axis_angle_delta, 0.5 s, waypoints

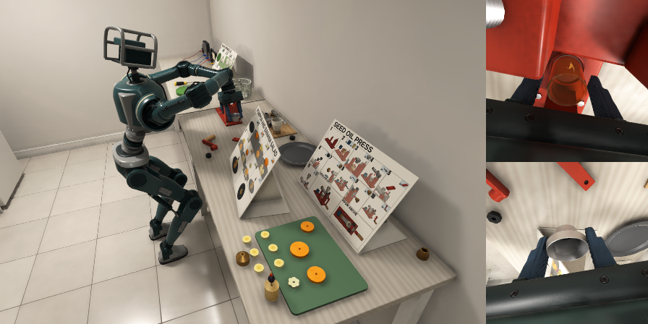R 400 -349 158, 0 -38 -93, 100 0 0, 50. L 516 -31 49, 0 0 -100, -98 20 0, 62. Base. Camera -200 -1558 785, 38 74 -55, 87 -49 -5

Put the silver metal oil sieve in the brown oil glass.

right position: 0.0 0.0 0.0; gripper: 4.4
left position: -0.7 0.5 6.9
base: 0.0 0.0 0.0
